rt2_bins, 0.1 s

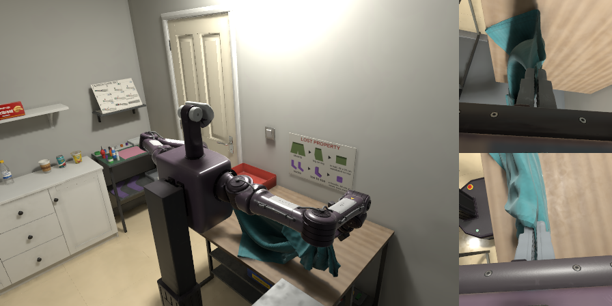R 392 -391 254, 9 58 -81, 99 -15 0, 3. L 398 211 256, 7 -58 -81, 99 13 0, 3. Base. Camera -578 -884 1100, 63 68 -39, 71 -70 -7

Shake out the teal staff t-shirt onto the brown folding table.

0 128 128 123 128 128 128 255 128 128 123 128 128 128 243 128 128 128
